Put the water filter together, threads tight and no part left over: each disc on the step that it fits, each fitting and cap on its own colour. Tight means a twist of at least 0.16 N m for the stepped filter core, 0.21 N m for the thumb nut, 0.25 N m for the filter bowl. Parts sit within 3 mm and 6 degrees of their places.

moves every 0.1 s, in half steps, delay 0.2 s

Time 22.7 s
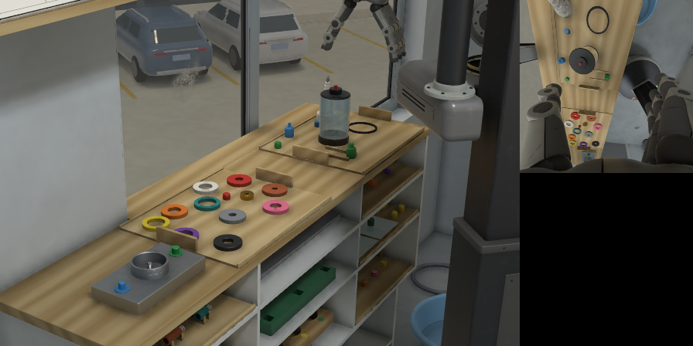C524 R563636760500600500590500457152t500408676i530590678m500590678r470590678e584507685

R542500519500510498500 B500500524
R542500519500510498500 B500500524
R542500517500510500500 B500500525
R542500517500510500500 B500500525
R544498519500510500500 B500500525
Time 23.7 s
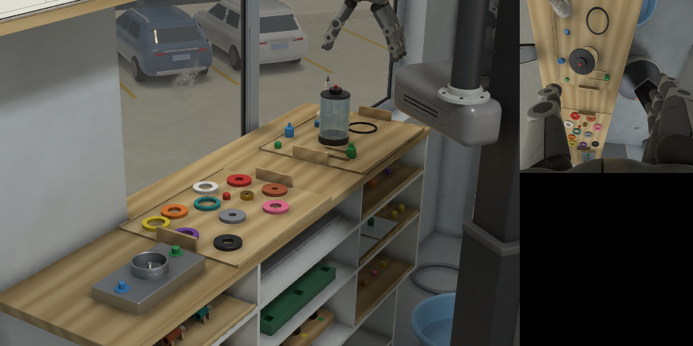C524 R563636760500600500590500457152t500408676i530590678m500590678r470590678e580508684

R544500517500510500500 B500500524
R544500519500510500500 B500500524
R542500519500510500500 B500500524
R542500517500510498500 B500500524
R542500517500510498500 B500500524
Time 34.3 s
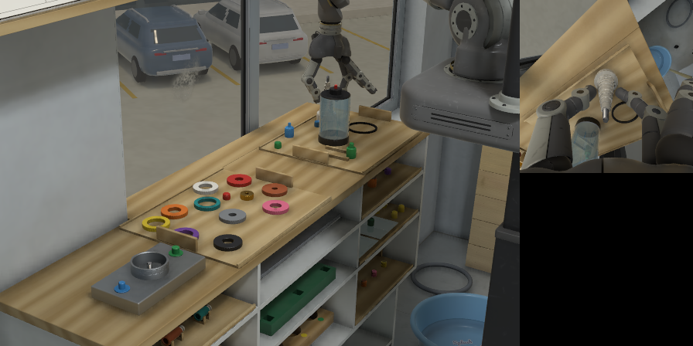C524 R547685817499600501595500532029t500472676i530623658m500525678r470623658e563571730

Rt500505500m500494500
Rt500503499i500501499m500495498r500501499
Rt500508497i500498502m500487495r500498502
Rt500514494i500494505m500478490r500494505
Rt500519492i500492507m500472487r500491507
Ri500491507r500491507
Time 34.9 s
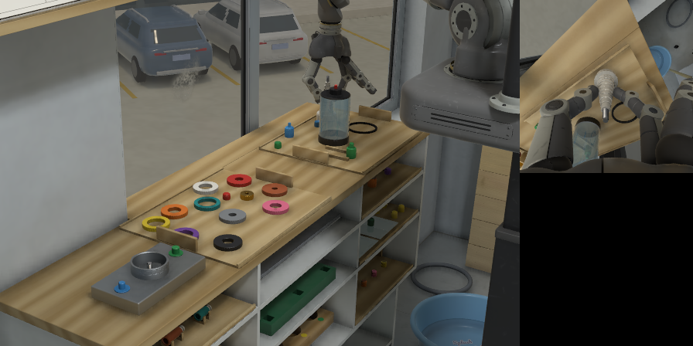C524 R547685817500600501595500533023t500475676i530622660m500521678r470622660e563571730

R500494500t500519493i500493505m500471487r500494505
R500488500i500494504r500497502
R500478500i500495503
R498464500i500494503r500498501
R498444502i500494503r500497502
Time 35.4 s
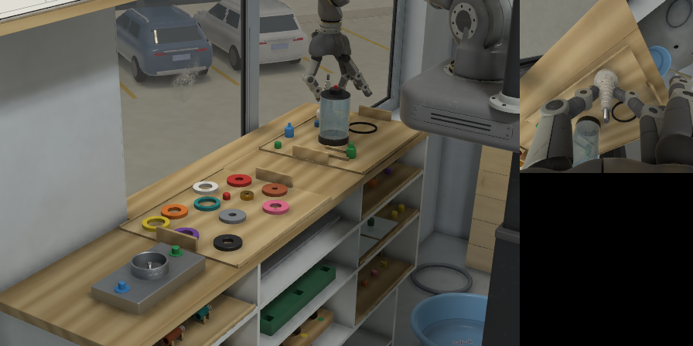C524 R547683817499600501595500532021t500476675i530610669m500521678r470609670e563571730

R498426502i500494504r500497502
R498412500500496500500i500493504r500496502
R496404498500488500500r500499501
R495406494498478500500i500498501r500499500
R497412488498470498500i500499500r500499501
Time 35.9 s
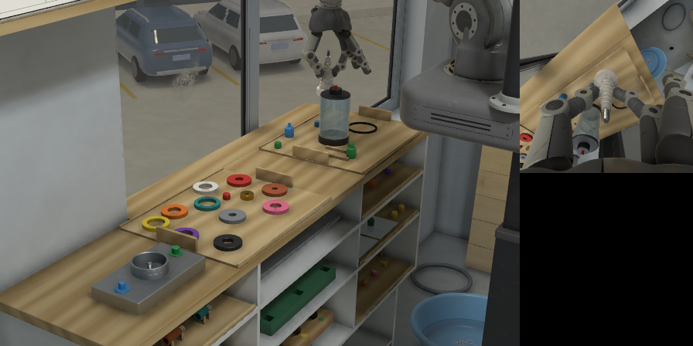C524 R546662817499600502593500536021t500476675i530599675m500521678r470604672e564558726

R493424473500466498500i500499500r500502499
R485434455500464500500
R481450436498464500500i500497501
R479468422498466498500
R480484416498466498500
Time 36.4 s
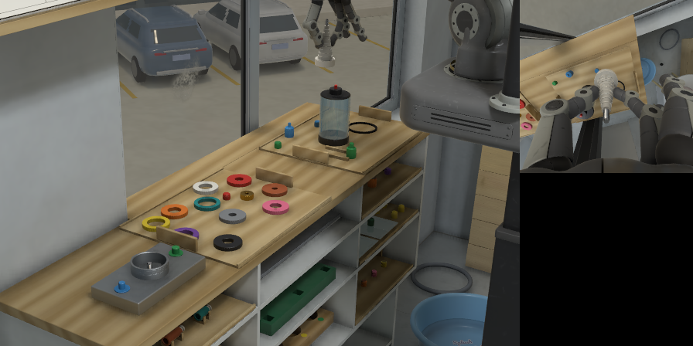C524 R543643810499600502579500562021t500476675i530598675m500521678r470605672e565544719

R480494412498466498500
R478498410498466500500
R478500412498466500500
R478500416498466498500
R477500420500466498500
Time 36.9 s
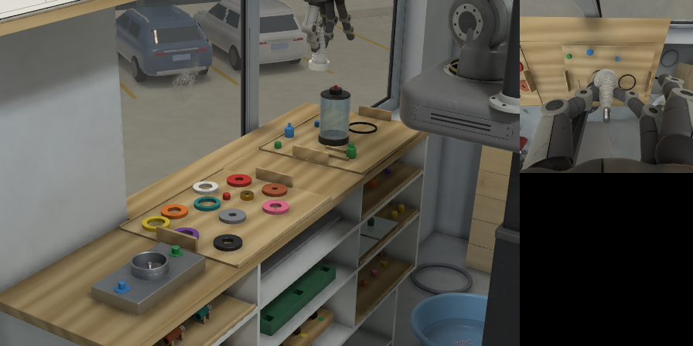C524 R538640786499600501554500584021t500476675i530595676m500521678r470606672e566527703

R473498419500466500500
R471498417498466500500
R473496417498466498500
R475498416498466498500
R475502416498466500500
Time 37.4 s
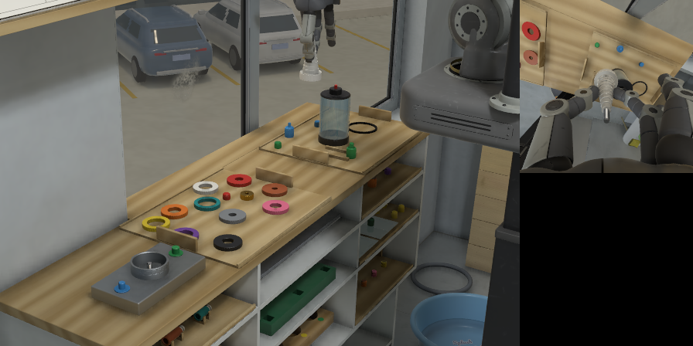C524 R531640762499600501523499597021t500476675i530595676m500521678r470606672e568516691

R475506418498466500500
R475512420500466500500
R473520419500466500500
R475526420498468498500
R477528424498468498500
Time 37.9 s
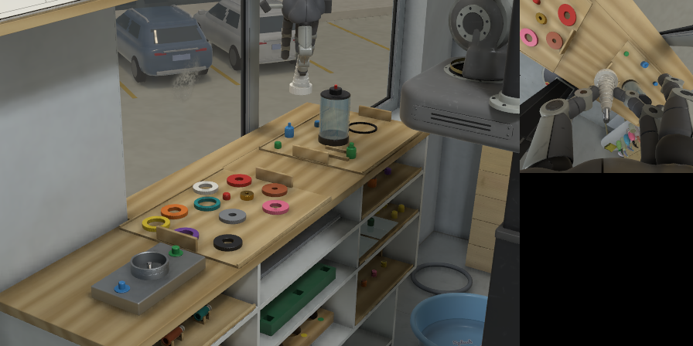C524 R523642739499600501490499599021t500476675i530595676m500521678r470606672e570510680

R476530426498466500500
R476532426500466500500
R475536424500466500500
R475538424498466500500
R475538424498466500500
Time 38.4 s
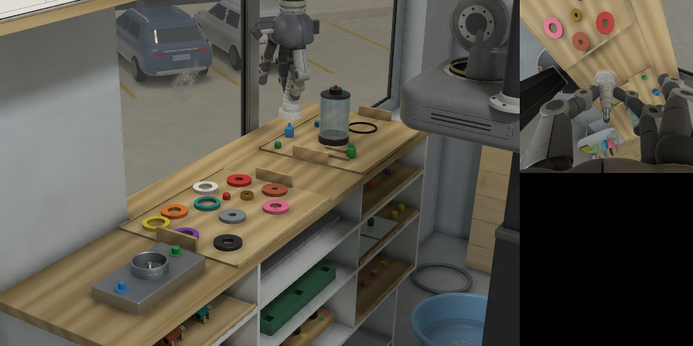C524 R517651718500600500458500591021t500476675i530595676m500521678r470606672e568509675

R473536424500466500500
R474532430500470502500
R479526440500472502500
R485520455500478500500
R488516469498486500500
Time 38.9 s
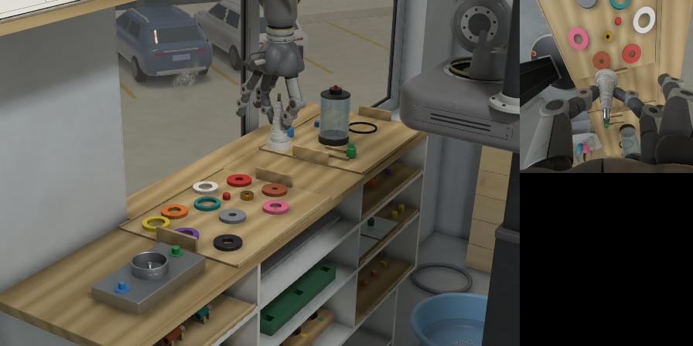C524 R510661697500600500432500573021t500476675i530595676m500521678r470606672e561512672

R494510483498492500500
hold
hold
hold
hold
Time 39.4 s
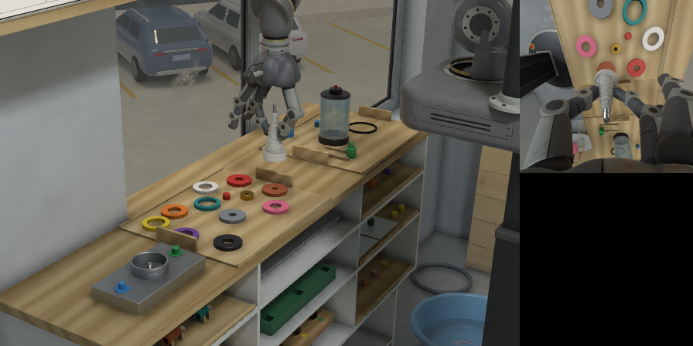C524 R508664691500600499425501566021t500476675i530595676m500521678r470606672e558513671

hold
R500498500
Re508502503
hold
R500498502e511506495
Re513508492
Re515510492
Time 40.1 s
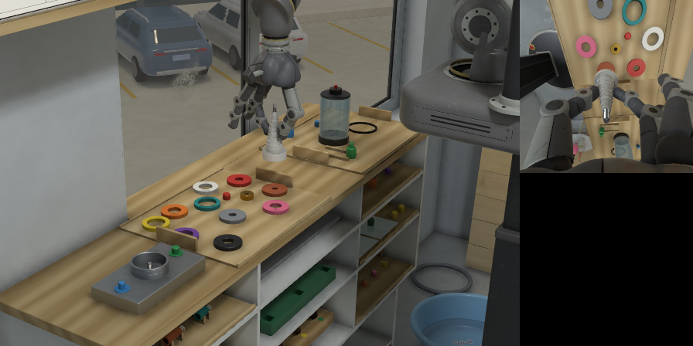C524 R508664691500600499425501566021t500476675i530595676m500521678r470606672e559514671

Re517510492
Re519512492
R500498500e521514490
Re523518487
Re523520487
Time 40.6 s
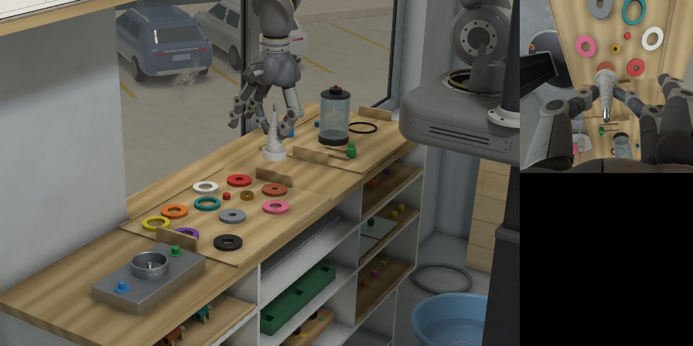C524 R508664691500600499425500566021t500476675i530595676m500521678r470606672e563517669

Re525522489
Re527524487
Re527526487
Re527526487
Re525528487
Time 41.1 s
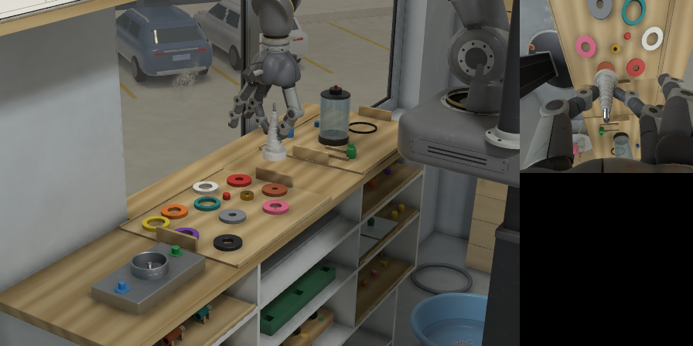C524 R508664691500600499425500566021t500476675i530595676m500521678r470606672e570523666

Re525528487
Re525530487
Re525532487
Re523532487
Re523532487
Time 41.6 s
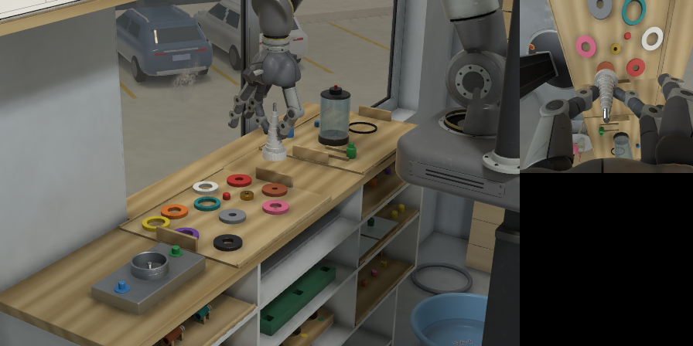C524 R508664691500600499425500566021t500476675i530595676m500521678r470606672e577531662

Re521534488
Re521534488
Re521534490
R500500500e519534490
Re517534490
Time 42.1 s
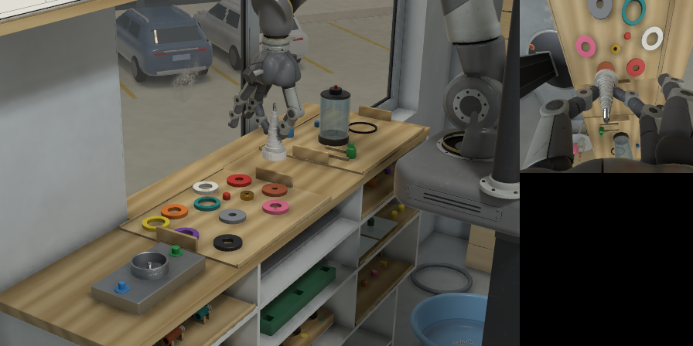C524 R508664691500600499425500566021t500476675i530595676m500521678r470606672e583540659

Re517534490
Re517536490
Re515532492
Re511526495
Re508522495
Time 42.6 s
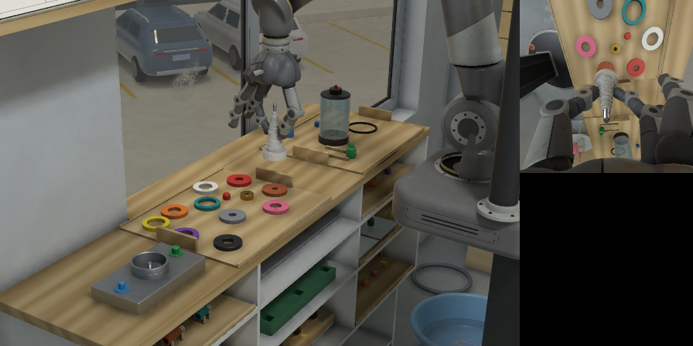C524 R508664691500600499425500566021t500476675i530595676m500521678r470606672e589550656

R500502500e508520495
hold
Re506512497
hold
R500502500
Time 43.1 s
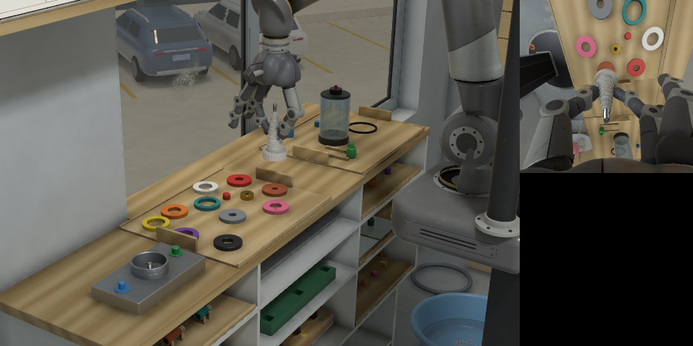C524 R508663691500600499425500566021t500476675i530595676m500521678r470606672e591556655

Re502504500
hold
hold
hold
hold
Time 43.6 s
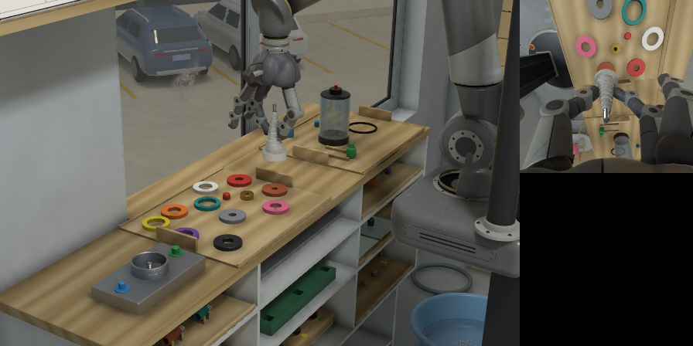C524 R508664691500600499425501566021t500476675i530595676m500521678r470606672e592558655

R497502490500494500500
R492502479502488500500
R484502466502482500500
R477504456500476500500
R472506449500470500500
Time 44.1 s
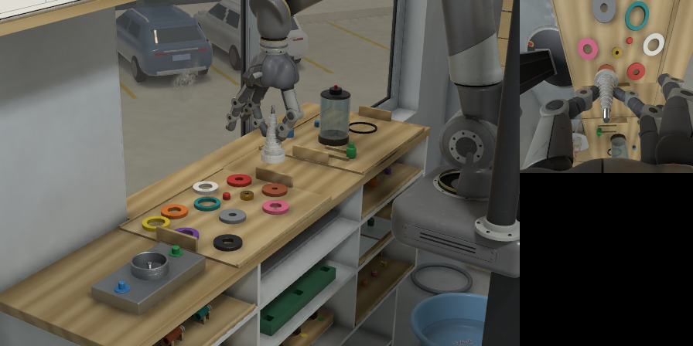C524 R506664688500600500421500561021t500476675i530595676m500521678r470606672e591558654

R471506443500468500500
R473506441498468500500
R473506441498468500500
R469504443500468500500
R467502443500466502500
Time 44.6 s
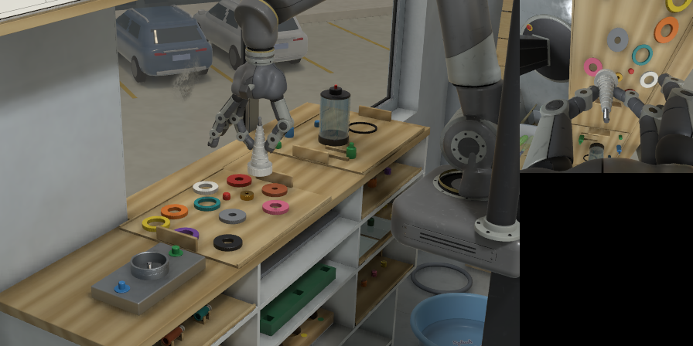C524 R498666671500600500405501532021t500476675i530595676m500521678r470606672e587558653

R470504445500468502500
R472504447500468500500
R472504447498468500500
R471504443498468500500
R468504445500468500500
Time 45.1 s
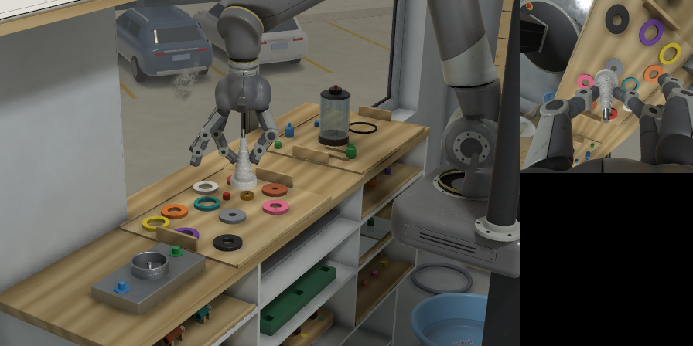C524 R491667656500600500400500504021t500477675i530595676m500521678r470606672e582559653

R466506445500466500500
R468506445500468502500
R470504445498468502500
R468504445500468500500
R464508446500468500500
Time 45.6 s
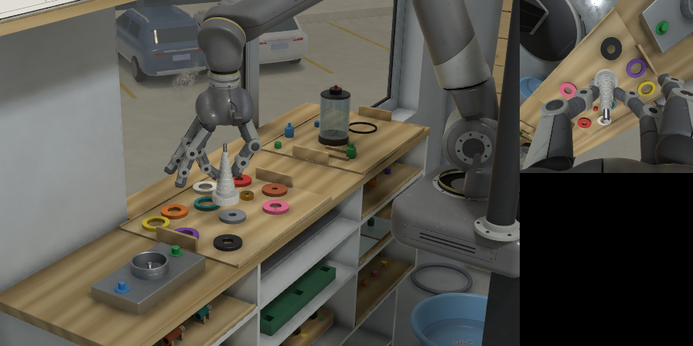C524 R482669640500600500404500472021t500477675i530595676m500521678r470606672e574562652

R464508446500468502500
R468504445498468502500
R468504447498466500500
R468504447500466500500
R468504447500468502500
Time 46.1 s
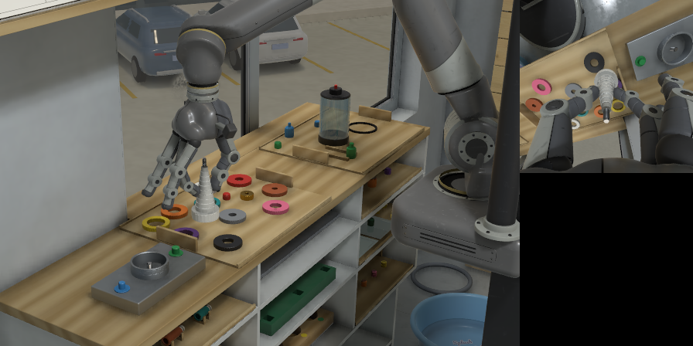C524 R473670625500600500418500443021t500477675i530595676m500521678r470606672e563567651

R468502445500468502500
R470500451500470500500
R471500459500474500500
R479498470498480502500
R483498478498486502500
